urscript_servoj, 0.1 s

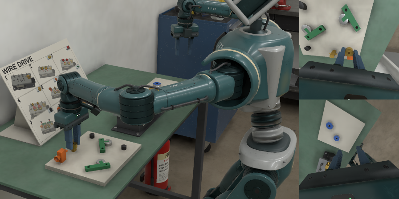R joints 106 73 -93 115 -80 99 -87, 387 -332 186, 0 0 -100, -77 -64 0, 45. L joints 90 63 -96 89 -90 84 20, 486 383 72, 0 0 -100, 11 99 0, 25. Torso joints 404. Base. Camera -234 1415 791, 37 -83 -41, -91 -42 3
servoj([1.8505, 1.2705, -1.6226, 2.0069, -1.3998, 1.7285, -1.5157]) # right
rq_move(152) # right
servoj([1.5640, 1.0962, -1.6673, 1.5508, -1.5739, 1.4694, 0.3408]) # left
rq_move(198) # left
set_torso([0.404])
set_base([0.000, 0.000, 0.0000])

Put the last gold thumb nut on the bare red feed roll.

servoj([1.5691, 1.0963, -1.6646, 1.5503, -1.5713, 1.4781, 0.3399]) # left
rq_move(255) # left
set_base([0.000, 0.000, -0.0001])
